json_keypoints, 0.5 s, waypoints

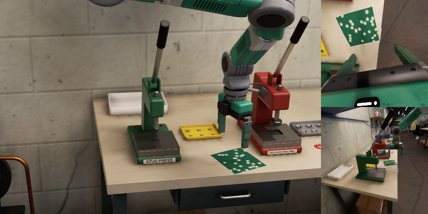R 378 226 116, 1 0 -100, 28 -96 0, 110. Base. Camera -110 -1142 771, 18 91 -37, 98 -19 1
{"arm": {"points": [377.3, 225.8, 236.2, 359.7, 288.1, 116.1, 396.1, 163.3, 116.4]}, "base": [0.0, 0.0, 0.000]}

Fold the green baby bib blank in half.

{"arm": {"points": [376.9, 226.3, 236.1, 359.3, 288.4, 115.9, 395.7, 163.6, 116.4]}, "base": [1.0, 59.7, 0.000]}
